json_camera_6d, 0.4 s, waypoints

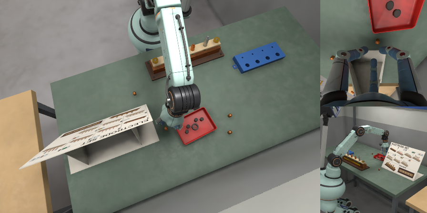R 34 61 675, -12 34 93, -20 91 -36, 31, tips 0 -23 147, 20 12 146, -20 12 147. Base. Camera 760, -2 -30 -95
{"arm": {"position": [0.034, 0.061, 0.675], "rotation": [0.972, 0.231, 0.039, -0.203, 0.912, -0.358], "gripper": 0.031, "thumb": [0.000, -0.023, 0.147], "index": [0.020, 0.012, 0.146], "middle": [-0.020, 0.012, 0.147]}, "base": [0.000, 0.000, 0.000]}

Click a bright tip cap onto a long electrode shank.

{"arm": {"position": [0.026, 0.091, 0.712], "rotation": [0.977, 0.203, 0.059, -0.168, 0.915, -0.367], "gripper": 0.031, "thumb": [0.000, -0.023, 0.147], "index": [0.020, 0.012, 0.147], "middle": [-0.020, 0.012, 0.146]}, "base": [0.000, 0.000, 0.000]}
